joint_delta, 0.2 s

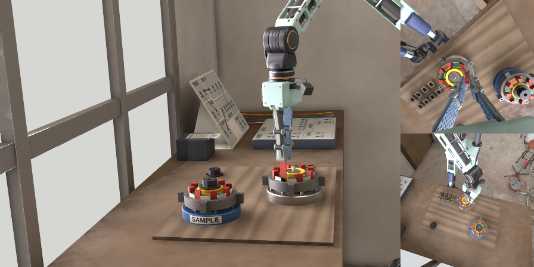R joints 14 43 56 108 -44 54 -94, 443 220 141, 0 0 -100, 39 92 0, 13. Torso joints 381. Base. Camera 272 1652 495, 26 -95 -20, -97 -25 -6

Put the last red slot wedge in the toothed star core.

R485518476507477474517487 B500500500
